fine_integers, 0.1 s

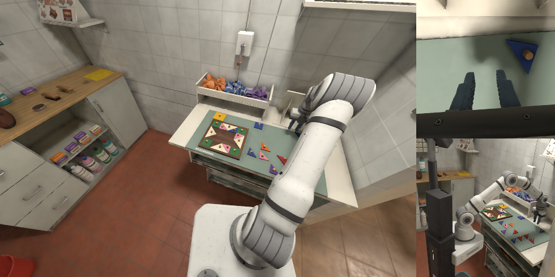R 619 -306 72, 0 0 -100, -29 -96 0, 29. Base. Camera 1 156 662, 64 5 -76, 8 -100 0
61861,-30584,7197,-31032,4646,10,2858,0,0,0

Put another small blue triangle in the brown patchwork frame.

61462,-35648,6537,-31037,4908,-5,2858,1,-1,-4
